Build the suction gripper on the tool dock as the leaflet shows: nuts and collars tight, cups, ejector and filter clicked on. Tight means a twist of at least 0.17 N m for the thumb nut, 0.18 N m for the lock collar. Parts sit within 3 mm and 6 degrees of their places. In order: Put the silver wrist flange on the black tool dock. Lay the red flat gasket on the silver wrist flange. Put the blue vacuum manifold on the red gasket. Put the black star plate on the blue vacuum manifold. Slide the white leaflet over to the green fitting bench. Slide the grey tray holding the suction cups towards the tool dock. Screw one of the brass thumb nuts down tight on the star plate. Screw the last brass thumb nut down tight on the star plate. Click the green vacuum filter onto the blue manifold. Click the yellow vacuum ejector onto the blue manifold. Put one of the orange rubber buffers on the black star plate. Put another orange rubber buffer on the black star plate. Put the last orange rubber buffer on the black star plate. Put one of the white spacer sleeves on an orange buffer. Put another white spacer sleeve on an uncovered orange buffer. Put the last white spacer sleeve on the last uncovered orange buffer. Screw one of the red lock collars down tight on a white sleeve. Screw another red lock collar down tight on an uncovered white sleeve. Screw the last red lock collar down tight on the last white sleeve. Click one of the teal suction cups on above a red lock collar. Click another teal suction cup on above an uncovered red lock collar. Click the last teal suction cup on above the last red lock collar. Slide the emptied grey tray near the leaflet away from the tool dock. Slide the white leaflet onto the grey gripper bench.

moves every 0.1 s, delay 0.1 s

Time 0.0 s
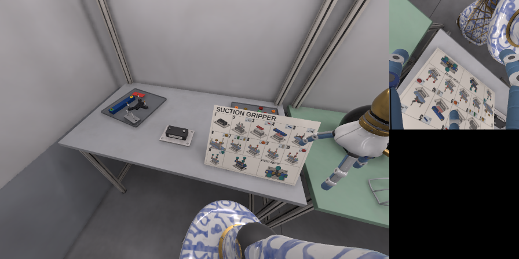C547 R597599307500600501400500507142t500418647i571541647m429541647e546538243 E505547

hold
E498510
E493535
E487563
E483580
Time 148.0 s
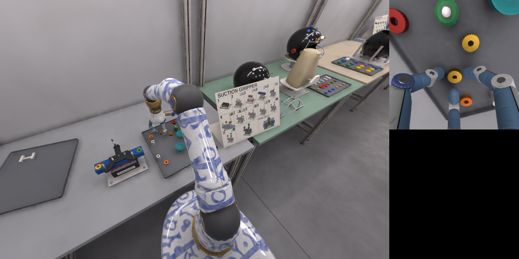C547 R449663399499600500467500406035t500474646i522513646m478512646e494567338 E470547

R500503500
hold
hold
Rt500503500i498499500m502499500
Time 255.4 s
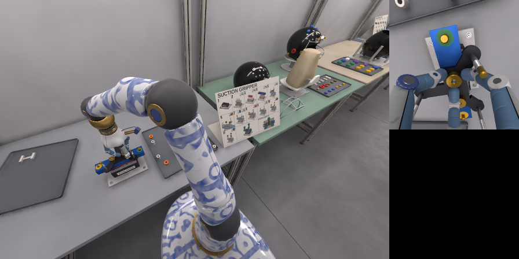C547 R421640343499600501484500401025t500480647i517510647m482511647e489547308 E470547

R500500500500507500500t500500499i499500500m504498500
R500500500500526500500m504498500
R500501500500544500500t500505498i494497497m504497498
R501500500500553500500t500511496i489494494m508494495
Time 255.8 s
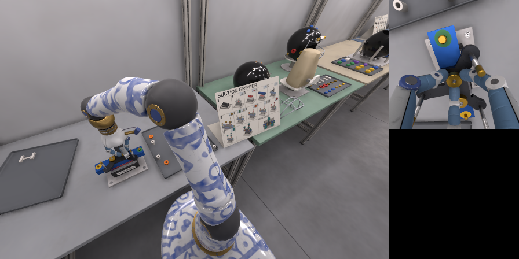C547 R421640343499600501469500405021t500481647i516509647m485510647e488547308 E470547

R501500500500555500500t500513495i485491492m512492492
R500499500500555500500
R500499500500551500500t500508497i490494495m508495495
R500499500500533500500t500503499i497498499m503498499
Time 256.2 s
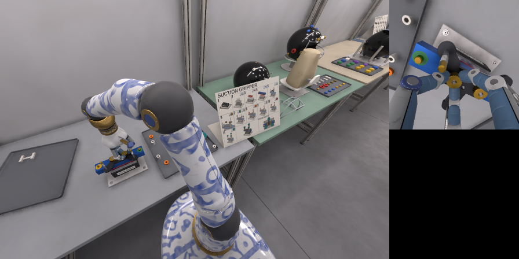C547 R422640343500600501410500457015t500484646i514508646m487508645e487547305 E470547

R500499500500514500500t500499500i501500500m499500500
R500499500500501500500t500499500i501501500m499501501
R500499500500492500500t500498500i502501500m498501500
R500500500500474500500t500498500i502502500m498501500
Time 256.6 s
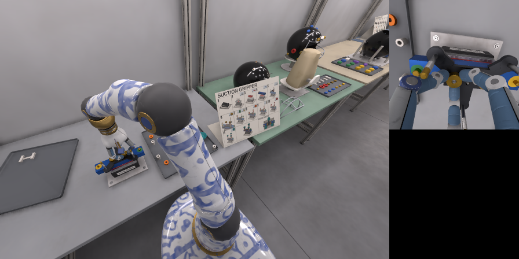C547 R422640343500600501401500485019t500482647i516509646m486509646e486546304 E470547

R500500500500455500500t500497499i503502499m497502499
R500500500500446500500i502501500m498501500
R501500500500445500500e503500504
R501500500500446500500t500499500m498501500
